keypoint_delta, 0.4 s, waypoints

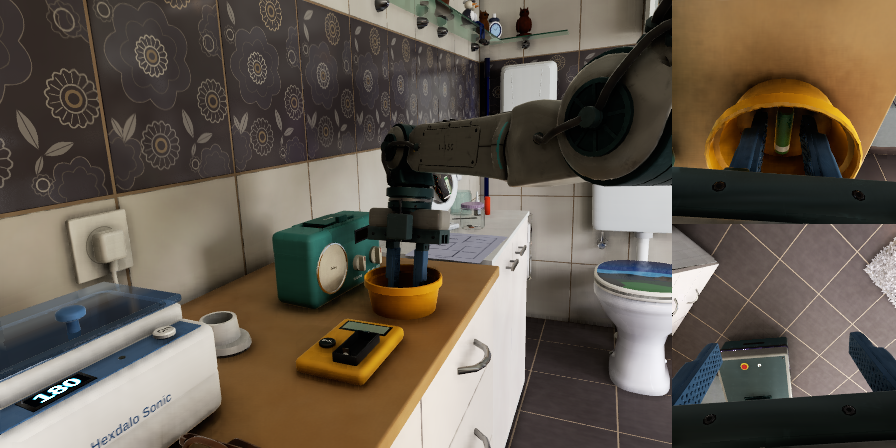R 630 23 896, 0 100 0, 96 0 28, 110. L 87 245 669, -11 98 -19, 87 0 -50, 28. Camera 267, -1 20 98, 100 6 0

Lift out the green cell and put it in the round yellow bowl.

R500500500500500500500500500 L500486499
